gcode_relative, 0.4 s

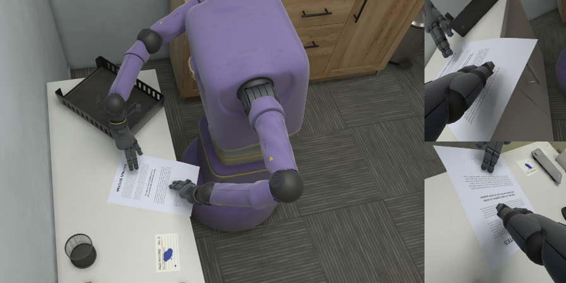R 517 136 767, 2 -23 -97, -9 97 -23, 26, tips 51 88 63, 26 130 85, 7 130 85. L 327 379 731, -7 9 -99, -61 78 11, 26, tips 51 -88 63, 26 -130 84, 7 -130 84. Camera 527 998 2125, -20 -51 -84, -97 24 8

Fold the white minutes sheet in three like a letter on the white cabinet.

T1 G91 G1 X-1.1 Y1.2 Z-21.5 A0.0 B0.0 C0.0 S26.3
T2 G91 G1 X-9.0 Y-2.5 Z17.3 A-1.1 B-0.9 C1.7 S17.4
